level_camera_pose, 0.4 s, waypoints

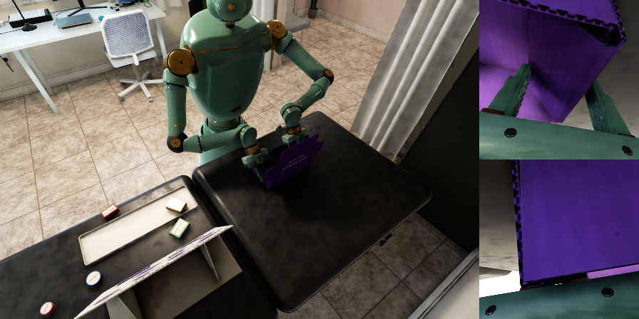R 91 884 685, 37 73 -58, 84 1 54, 9. L 257 868 797, 24 89 -39, 85 1 53, 60. Base. Camera 1578, -1 74 67, 100 2 0
R523721421537573442584501554009 L564717449524589461585501553060 B500500500

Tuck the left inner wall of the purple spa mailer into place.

R523723421537572441584501554008 L566719448537573443585499553060
